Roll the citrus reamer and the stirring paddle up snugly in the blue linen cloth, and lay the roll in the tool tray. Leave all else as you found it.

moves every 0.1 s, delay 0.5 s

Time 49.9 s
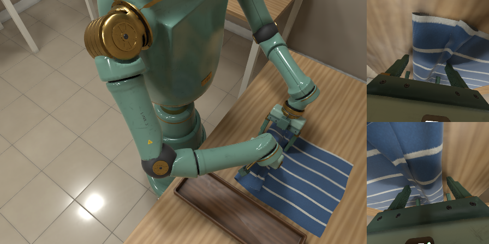C557 R570717356526591534421500561090e485661327 L581716369474591466579500439089e576667458

R497500502500499500497 L497500503
R498500501500499500497 L497499502500500500497
R499500501500500500497
R499499501500501500497 L499500501500500500497
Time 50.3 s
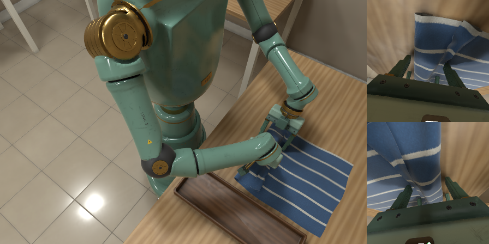C557 R570717356526591534421500561084e484661327 L580717370474591466579500439083e576667459

R500499500500500500497
R500500500500500500497 L500499500500500500497
R500500500500500500497
R499500500500500500497 L500500500500500500497
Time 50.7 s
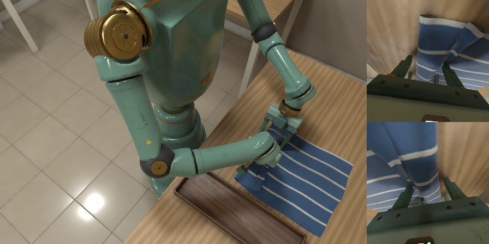C557 R569717357525591534420500560078e484661326 L579717371474591466579500439077e575668460

R500499500500500500497
R500499500500500500497 L499500500500500500497
R500500500500500500497
R499500500500500500497 L500499500500500500497
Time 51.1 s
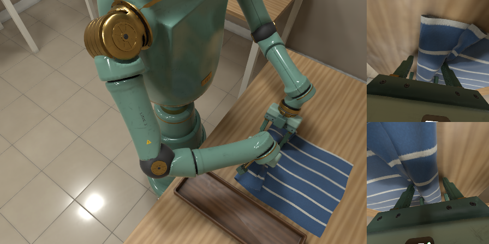C557 R569717357526591534420500560072e483661326 L578717371474591466579500439071e575668460

R499500501500500500497
R500499501500500500497 L500499501500500500497
R500499500500500500497
R500500500500500500497 L500500500500500500497
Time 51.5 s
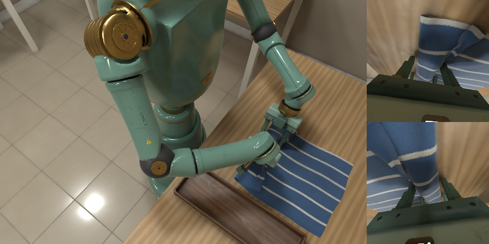C557 R569717357526591534420500561066e483661326 L578717371474591466579500439065e575668460

R500500500500500500497
R500500500500500500497 L499500500500500500497
R500499500500500500497
R500499500500500500497 L500500500500500500497
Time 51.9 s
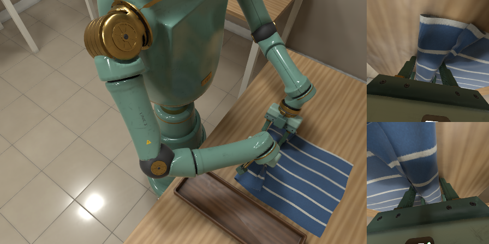C557 R569717357526591534420500561060e483661326 L578717371474591466579500439059e575668460

R499499500500500500497 L500499500
R499500500500500500497 L500500500500500500497
R500500501500500500497
R500500501500500500497 L500500500500500500497
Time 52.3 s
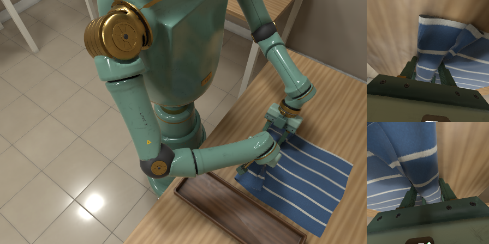C557 R569717357525591534420500561054e483661326 L578717371474591466579500439053e575668460

R499500501500500500497 L500499500
hold
R499500500500499500497
hold
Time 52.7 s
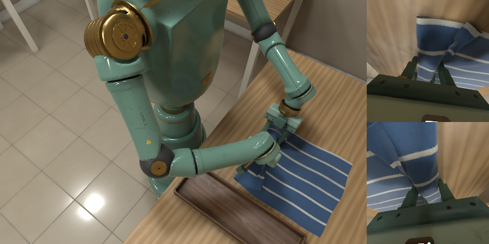C557 R569717357526591534420500561049e483661326 L578717371474591467579500439050e575668460

R500500501500500500497 L500499500500499500497
hold
R499500501500500500497
L500499499499500500500
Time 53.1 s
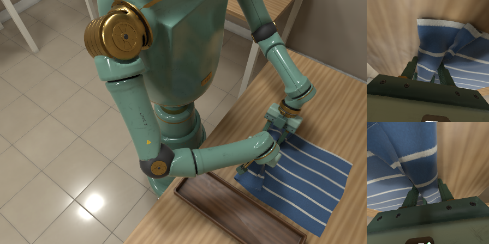C557 R569717357526591534421500561046e483661326 L578717371474591467579500439050e575668460

hold
hold
R500500501
hold
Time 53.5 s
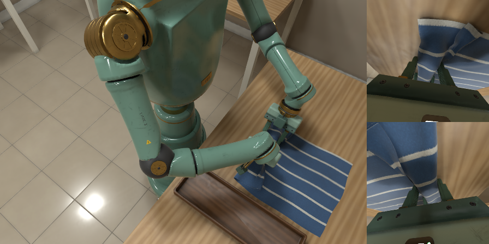C557 R569717357526591534421500561045e483661326 L578717371474591467579501439050e575668460

hold
hold
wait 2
L500500500
hold
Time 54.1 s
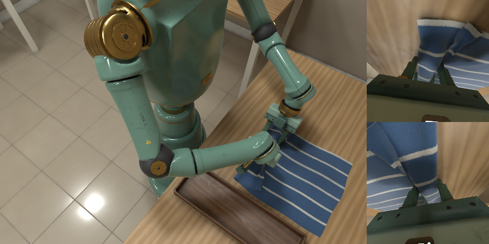C557 R569717357526591533421500561045e483661326 L578717371474590467579500438049e576668460

hold
hold
hold
hold
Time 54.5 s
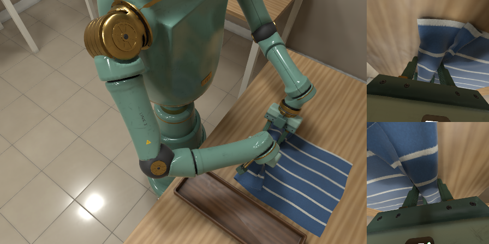C557 R569717357526591533421500561045e483661326 L578717371474590467579500438049e576668460

hold
hold
hold
hold
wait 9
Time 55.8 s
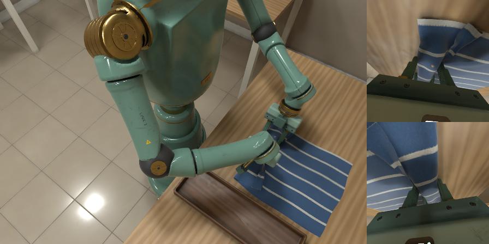C557 R569717357526591533421500561045e483661326 L578717371474590466579500439049e575668460

hold
hold
hold
hold
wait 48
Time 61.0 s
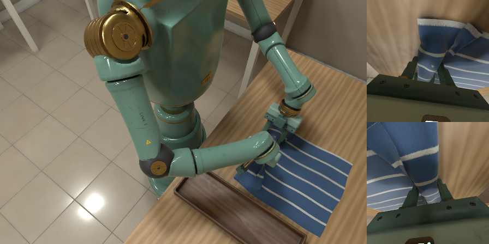C557 R569717357526591533421500561045e483661326 L578717371474590466579500438049e575668460

hold
hold
hold
hold
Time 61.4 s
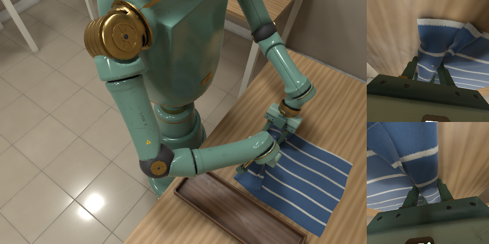C557 R569717357526591533421500561045e483661326 L578717371474590466579500439049e575668460

hold
hold
hold
hold
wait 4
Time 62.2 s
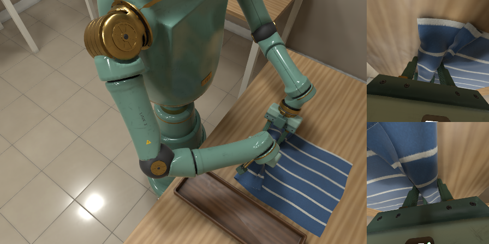C557 R569717357526591533421500561045e483661326 L578717371474590466579500439049e575668460

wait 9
L500499500500499499497
hold
hold
hold
hold
hold
hold
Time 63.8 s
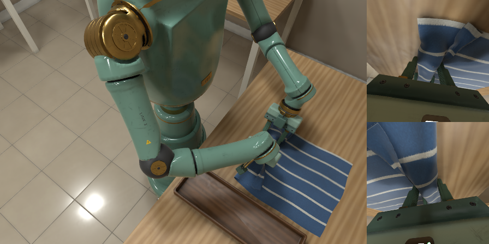C557 R569717357526591533421500561045e483661326 L578717371474591466579500439049e575668460

hold
hold
hold
hold
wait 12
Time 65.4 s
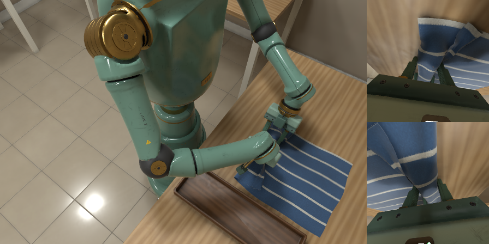C557 R569717357526591533421500561045e483661326 L578717371474591466579500439049e575668460

hold
hold
hold
hold
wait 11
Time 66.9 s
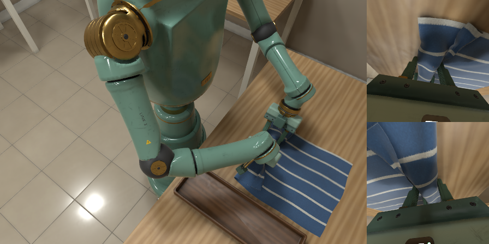C557 R569717357526591533421500561045e483661326 L578717371474591466579500439049e575668460

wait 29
R499500500500499500496 L500500499500500500523
R499500500500499500508
hold
L501499500
R500500501
hold
hold
hold
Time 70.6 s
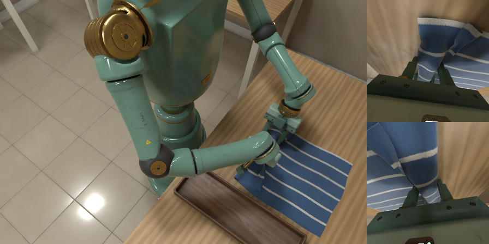C557 R569717357526591533420501561045e483661326 L578717371474591467579500439049e575668460

hold
hold
hold
hold
